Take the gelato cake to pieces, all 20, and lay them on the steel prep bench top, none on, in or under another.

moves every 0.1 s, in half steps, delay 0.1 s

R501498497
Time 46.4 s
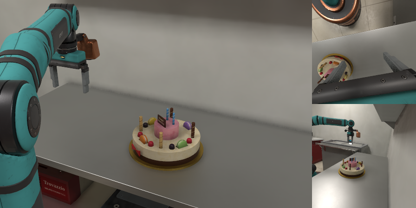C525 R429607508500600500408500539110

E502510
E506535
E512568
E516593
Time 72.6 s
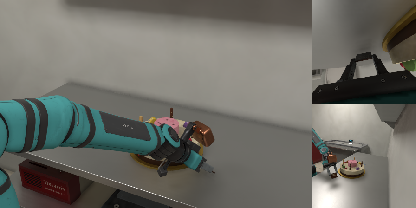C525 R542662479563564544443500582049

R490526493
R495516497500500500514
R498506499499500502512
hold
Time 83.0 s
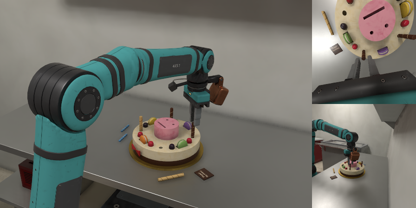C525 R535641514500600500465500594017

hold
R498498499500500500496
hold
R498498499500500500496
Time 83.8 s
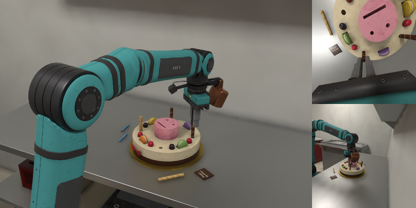C525 R535642514500600500465500594011

R497440497
R497438497
R498456499
hold
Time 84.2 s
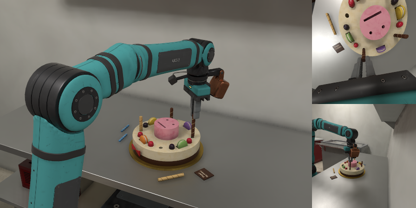C525 R535633513500600501465499594011

hold
hold
hold
R496480483
R492466465500500496500
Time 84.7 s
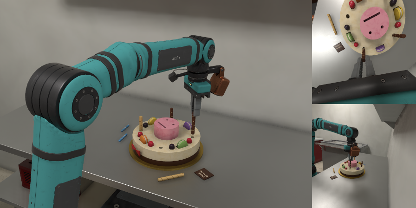C525 R535631514500600501465500594011

R489466438504504484500
R486484418508508473500
R486502410511510464500
R489514411512512460500
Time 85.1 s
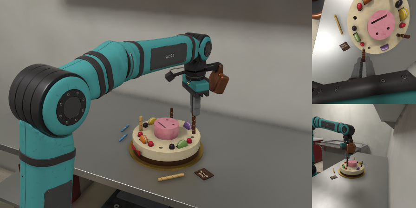C525 R533627502511599503468500595011

R490522417512512458500
R490526417511514457500
R490530418510512459500
R490534419509512459500
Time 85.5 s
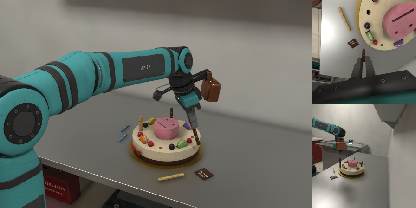C525 R532632487536593508476500597011

R490538422508512459500
R490540424509514457500
R490544429509514457500
R488550431507512459500
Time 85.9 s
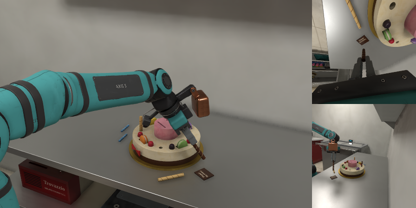C525 R530639473559580509484500599011

R487562437503510464500
R487570446502508472500
R486568466
R486558482501502492500
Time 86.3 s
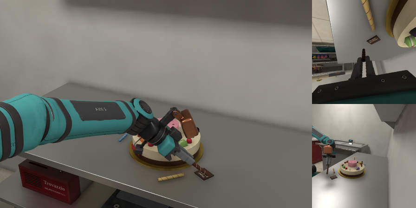C525 R528650463575565507490501600011

R485548492
R482544496
R482542496500500502500
R484544496
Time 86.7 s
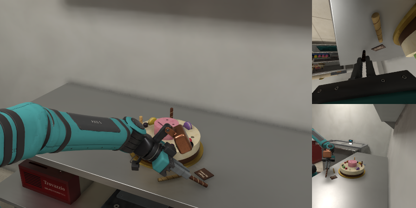C525 R525659462577564507491500600011

R486542497
R486538499
R490526499
R494510497500500500514
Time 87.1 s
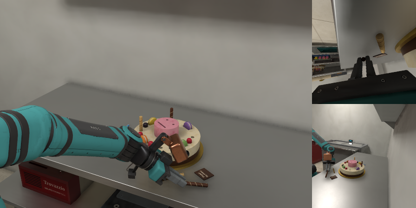C525 R523667461576564507491501600011

R498500498500500500513
hold
hold
hold
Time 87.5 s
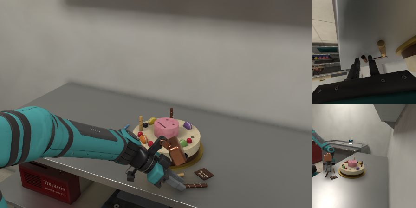C525 R523668461576564507491501600024

hold
R499470510502500502500
R498440524502500504500
R497416550501500514500
R495412572498500524500
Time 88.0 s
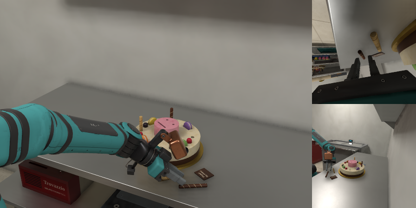C525 R522660465574566507491500600024

R493416594497500534500
R490422604496500538500
R490430610496500542500
R490436614496500542500
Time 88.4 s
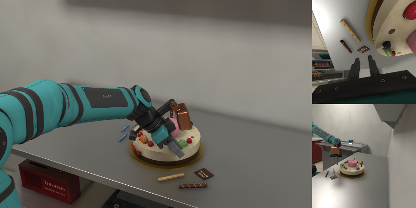C525 R521647481560579505491500600024

R491444618498500542500
R489448621498500542500
R489452623498500542500
R488456625496500544500
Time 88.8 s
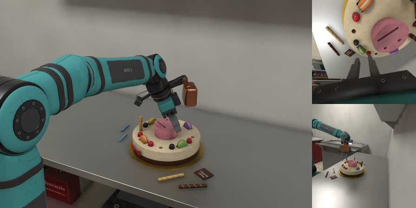C525 R519637502538593503491500600024

R490462626496500544500
R490470628496500542500
R490482628496500538500
R491496622497500532500
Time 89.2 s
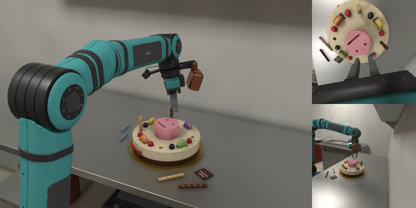C525 R517630528510600501491500600024

R495516594498500522500
R498530562
R499526528502502504500
hold
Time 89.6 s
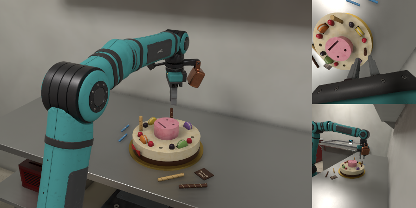C525 R517634542500600499491501600024

hold
hold
R498514500
R498530500500500498500
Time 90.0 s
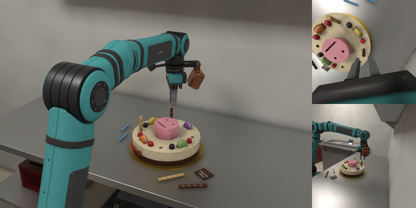C525 R517635542499600500491500600024

R498540500
R500538498500500498493
R500524498
R498510498500500500493
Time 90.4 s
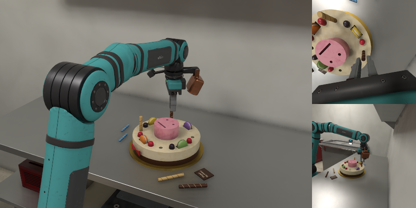C525 R517642543500600500491500600017

R498502498
R498500498500500500496
hold
R500498498500500500496
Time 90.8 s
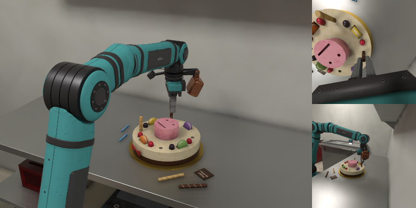C525 R517643542500600500491500600011

hold
hold
hold
R498478498
R498456498500498500500
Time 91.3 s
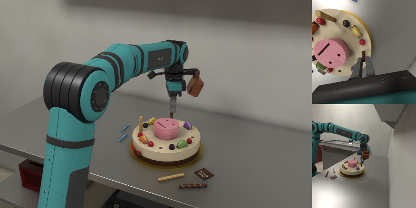C525 R517642542500600500491500600011

R498438498
R500438498
R500456500
hold
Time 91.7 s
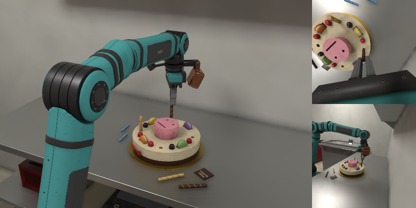C525 R517633542500600500490500600011

hold
hold
R486492523500500496500
R475486546501500490500
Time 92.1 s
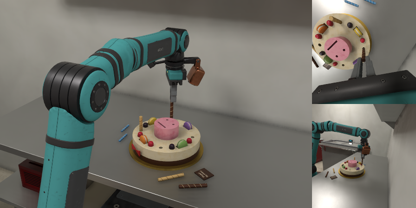C525 R516631543500600500491500600011

R470490561502500476500
R474498558504500464500
R477506552506500456500
R479514546506500454500
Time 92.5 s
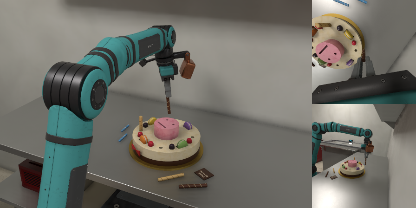C525 R512631553515599501491501600011

R482524542506500454500
R484532539504500454500
R487536531504500454500
R490542525504500454500
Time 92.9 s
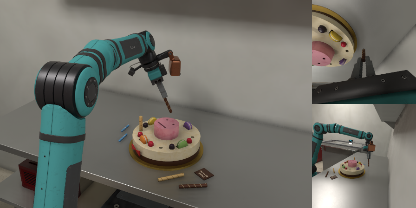C525 R509636561542590504491500600011

R492544519506500454500
R493548515506500454500
R493554509506500458500
R493558505503500462500
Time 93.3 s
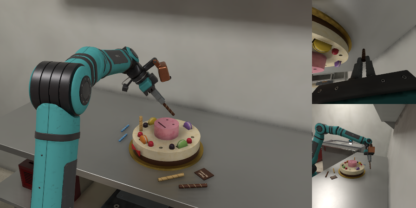C525 R507646565568573506491500600011

R492558501502500474500
R488554499
R486550497
R486546495
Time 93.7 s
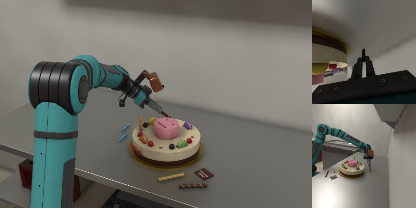C525 R506655565576564507491500600011

R486544497
R484544497
R484542497
R486536497
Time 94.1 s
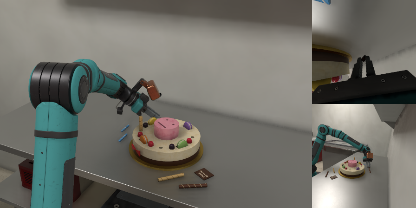C525 R503664565577564507491500600011

R492524497
R496510498500500502514
R500500498500500502513
hold
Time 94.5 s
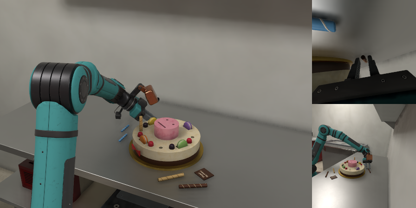C525 R501668565576564507491500600024

hold
hold
R500498498
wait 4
R502496496
hold
hold
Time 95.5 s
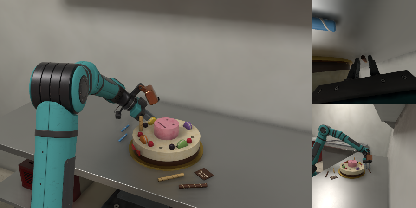C525 R502668565576565507491500600024

hold
R500468496500500502500
R499438490499500506500
R494414479500500518500
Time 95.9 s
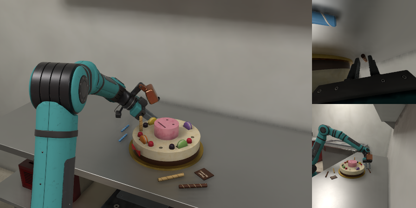C525 R502665565576565507491500600024

R489410469499500532500
R485414461496500542500
R482420454496500546500
R481426444496500546500
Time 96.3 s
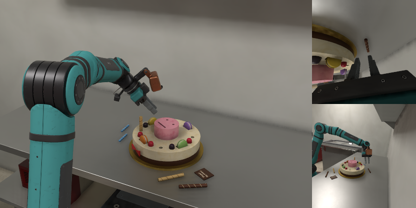C525 R499648558559581505491500600024

R477432438496500546500
R476438430496500546500
R475444425496500546500
R473450421496500546500
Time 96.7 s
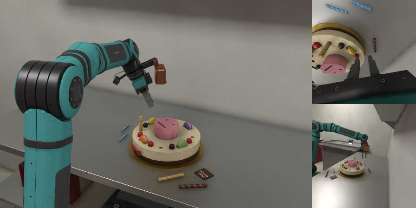C525 R495637547534594503491500600024

R471458415496500546500
R472470409496500544500
R472484407496500542500
R477506422497500530500
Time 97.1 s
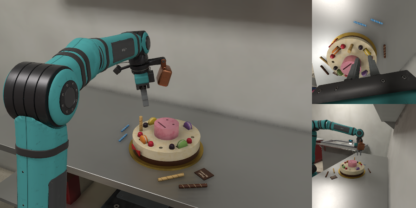C525 R490632533511599502491499600024

R485524444496500518500
R493524471
hold
hold
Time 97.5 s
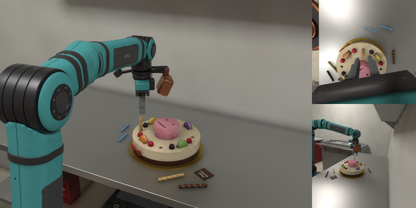C525 R488635524500600501491499600024

hold
R499514494
R499528492
R499538494
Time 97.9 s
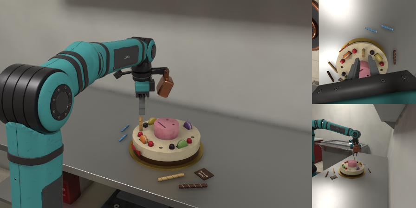C525 R488637524500600500491500600024

R498536496500502500493
R498526498
R500512498500500500493
hold
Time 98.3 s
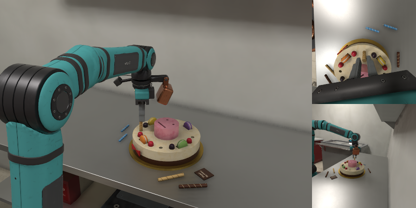C525 R488643524500600500492500600012

R500500498500500500496
hold
R500498498500500500496
hold
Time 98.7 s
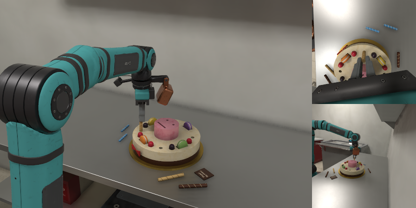C525 R488643524500600500492500600011

hold
R500478498
R500458500
R498440498
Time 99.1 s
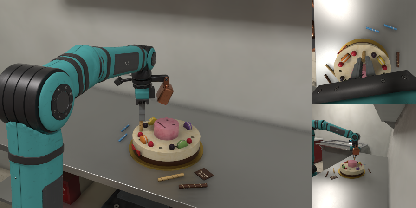C525 R488640524500600500492500600011

R498438498
R498456498
hold
hold
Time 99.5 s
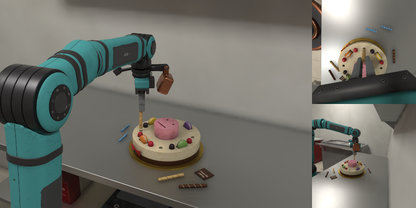C525 R488632524500600500491500600011

R500496498
R500496498
R502492500
R505474516500500496500
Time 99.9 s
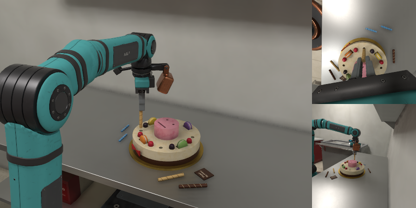C525 R488632524500600500491500600011

R511454537501500492500
R522452568502500480500
R532464591503498468500
R537484606504498458500
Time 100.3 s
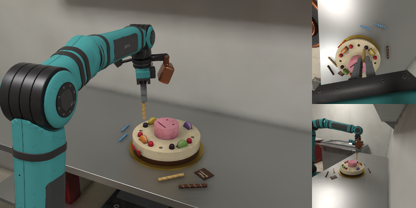C525 R490625532507600501491500600011

R536500608504500452500
R536516606505500450500
R535526602505500450500
R531538599506498450500
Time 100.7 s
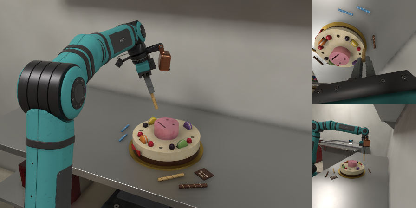C525 R497626551535594502491501600011

R530548593506500452500
R525560583506498452500
R520572572504500452500
R513586555504498454500
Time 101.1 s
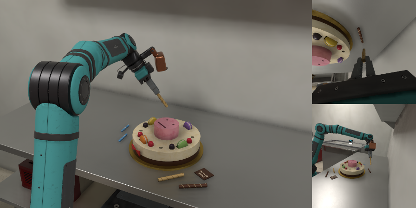C525 R503637569563577505492501600011

R506596543505498460500
R500590524504498474500
R493576509503500486500
R488560501500500496500
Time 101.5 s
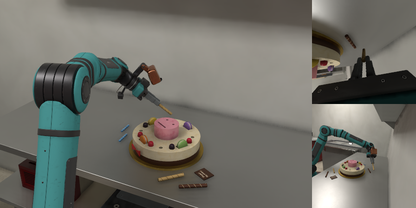C525 R503653575576564507491500600011

R484550497
R484546497
R484548495
R486546497
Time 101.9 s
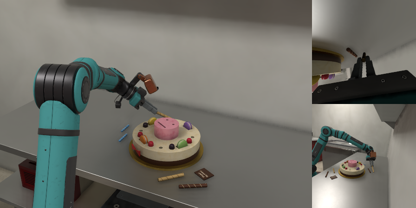C525 R500662575577564507491501600011

R486538497
R490524497
R496510498500500502514
R498500498500500502513
